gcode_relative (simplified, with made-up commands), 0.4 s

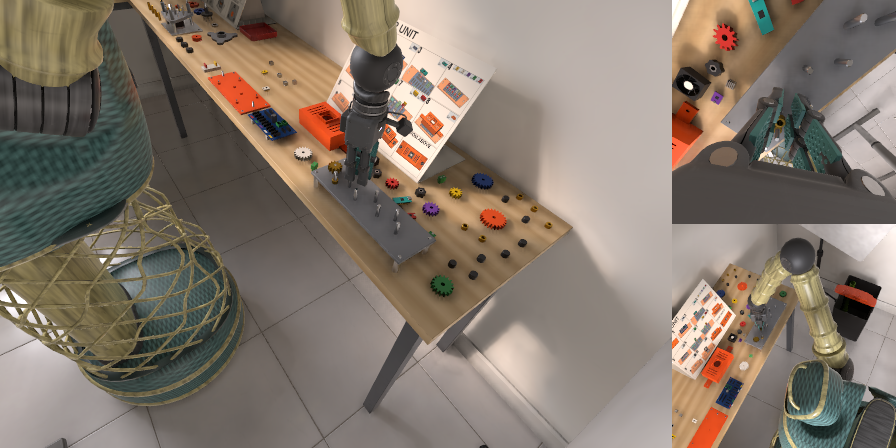R 522 -380 96, -1 -1 -100, -88 -47 1, 14. Base. Camera 128 -789 568, 42 50 -75, 81 -58 7

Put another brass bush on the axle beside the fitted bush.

G91 G1 X-0.5 Y0.8 Z-23.7 A0.1 B0.3 C0.1 S0.0
